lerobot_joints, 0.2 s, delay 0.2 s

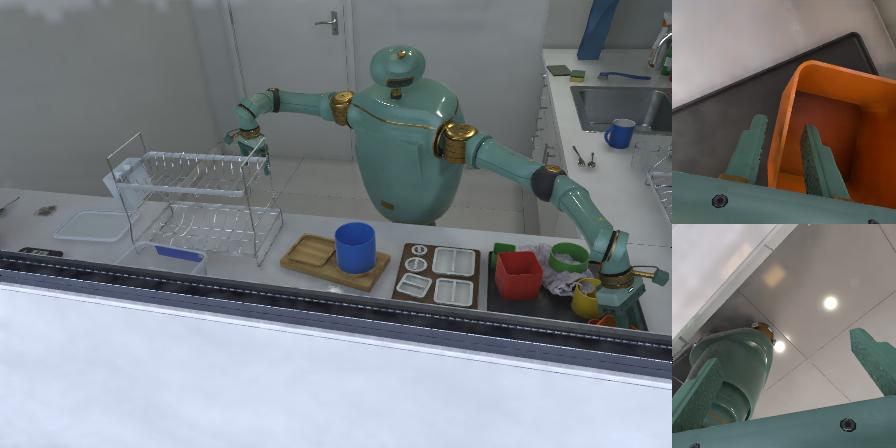R joints 89 78 -63 118 142 -131 88, 419 -386 131, 0 0 -100, 0 -100 0, 110. L joints 97 85 -80 41 93 -86 67, 350 863 101, 5 45 -89, 99 -12 0, 30. Torso joints 246. Base. Camera 1330 998 994, -55 -60 -57, -70 71 -7
{"right_j1.pos": 89.0, "right_j2.pos": 77.8, "right_j3.pos": -62.8, "right_j4.pos": 117.6, "right_j5.pos": 142.4, "right_j6.pos": -131.4, "right_j7.pos": 87.6, "right_grip.pos": 100, "left_j1.pos": 97.4, "left_j2.pos": 84.8, "left_j3.pos": -80.4, "left_j4.pos": 41.2, "left_j5.pos": 93.4, "left_j6.pos": -86.2, "left_j7.pos": 66.7, "left_grip.pos": 28, "t1.pos": 245.8, "forward.pos": 0.0, "left.pos": 0.0, "turn_left.pos": 0.0}

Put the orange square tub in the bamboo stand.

{"right_j1.pos": 88.9, "right_j2.pos": 77.8, "right_j3.pos": -62.8, "right_j4.pos": 117.5, "right_j5.pos": 142.3, "right_j6.pos": -131.4, "right_j7.pos": 87.5, "right_grip.pos": 100, "left_j1.pos": 97.3, "left_j2.pos": 84.8, "left_j3.pos": -80.4, "left_j4.pos": 41.5, "left_j5.pos": 93.1, "left_j6.pos": -86.0, "left_j7.pos": 67.4, "left_grip.pos": 6, "t1.pos": 245.8, "forward.pos": 0.0, "left.pos": 0.0, "turn_left.pos": 0.0}
